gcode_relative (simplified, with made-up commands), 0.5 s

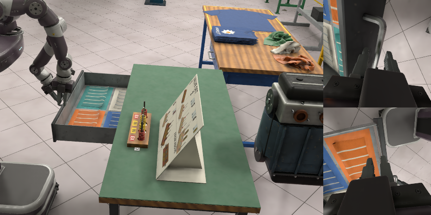R 377 -60 862, -14 0 -99, -99 0 14, 17. L 299 179 740, 54 0 -84, -84 0 -54, 36. Base. Camera 862 -1528 1732, 0 86 -51, 100 3 6

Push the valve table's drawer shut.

T1 G91 G1 X0.0 Y0.0 Z0.0 A0.0 B0.0 C0.0 S17.9
T2 G91 G1 X0.6 Y0.3 Z0.4 A-0.4 B-0.3 C0.0 S12.3
